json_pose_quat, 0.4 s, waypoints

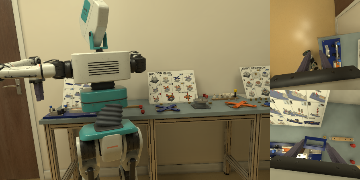R 426 -33 182, 13 -5 -99, -38 -93 0, 95. L 311 403 168, 0 0 -100, 95 -31 0, 38. Base. Camera -1137 151 434, 94 -28 -18, -30 -95 -5
{"right": {"position": [0.426, -0.033, 0.182], "rotation": [0.013, 0.979, -0.193, 0.071], "gripper": 0.095}, "left": {"position": [0.311, 0.403, 0.168], "rotation": [0.001, 0.811, 0.586, 0.000], "gripper": 0.038}, "base": [0.000, 0.000, 0.000]}

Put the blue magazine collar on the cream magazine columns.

{"right": {"position": [0.380, 0.038, 0.187], "rotation": [0.013, 0.984, -0.165, 0.070], "gripper": 0.085}}
